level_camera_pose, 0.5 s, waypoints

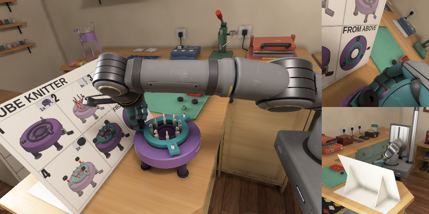R -95 303 426, 0 100 1, 18 -1 98, 36, tips 13 15 104, 18 64 105, 4 63 105. Base. Camera 425, -6 52 85, 99 11 0
R476576357500600501518499598036t500500500i500500500m500500500 B500500500

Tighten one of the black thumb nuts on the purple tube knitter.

R476573357500600501472499596036
